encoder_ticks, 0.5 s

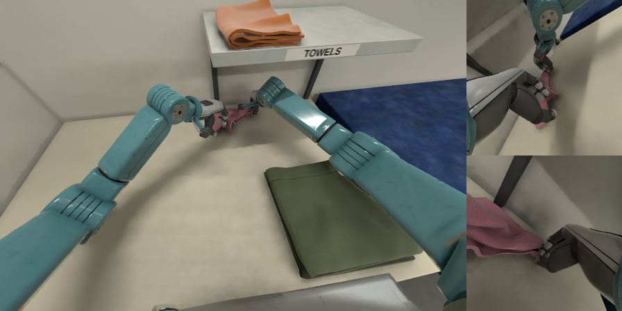R joints 71 18 -53 63 20 -61 44, 742 -177 15, 18 -2 -98, 98 -9 18, 0, tips 17 40 123, 21 56 124, 4 56 124. L joints 61 10 -44 91 35 -70 11, 609 -18 70, 16 -13 -98, -75 63 -21, 36, tips 15 -21 124, 21 -72 125, 4 -72 125. Torso joints 210. Base. Head -8 52. Camera 184 -10 456, 61 -8 -79, -14 -99 0
2858,2252,1447,2769,2276,1358,2553,0,17,40,123,21,56,124,4,56,124,2747,2163,1542,3087,2441,1250,2174,36,15,-21,124,21,-72,125,4,-72,125,210,0,0,2048,1958,2641

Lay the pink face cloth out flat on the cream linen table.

2847,2265,1448,2801,2261,1358,2571,0,17,55,118,21,46,121,5,50,122,2750,2190,1534,3112,2448,1248,2214,36,15,-22,124,21,-72,125,4,-72,125,211,0,0,2048,1958,2640
